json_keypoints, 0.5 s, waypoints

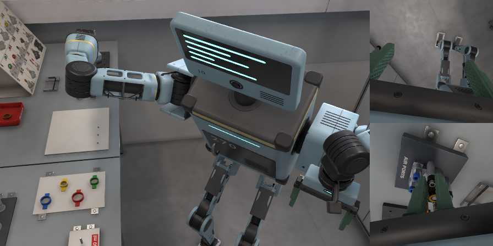R 43 -745 84, -6 -20 -98, 96 -28 0, 13. L 319 292 244, 0 0 -100, 0 -100 0, 110. Base. Camera 909 260 951, -65 -38 -66, -53 85 3
{"right": {"points": [50.4, -720.8, 201.2, 27.2, -739.9, 83.8, 59.1, -749.3, 83.8]}, "left": {"points": [318.6, 292.1, 363.9, 318.7, 227.0, 244.0, 318.7, 357.0, 243.9]}, "base": [0.0, 0.0, 0.000]}

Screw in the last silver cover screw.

{"right": {"points": [36.8, -720.3, 201.6, 30.8, -746.7, 84.3, 50.8, -743.1, 84.2]}, "left": {"points": [318.6, 291.8, 364.0, 318.7, 226.8, 244.0, 318.7, 356.8, 243.9]}, "base": [0.0, 0.1, 0.000]}
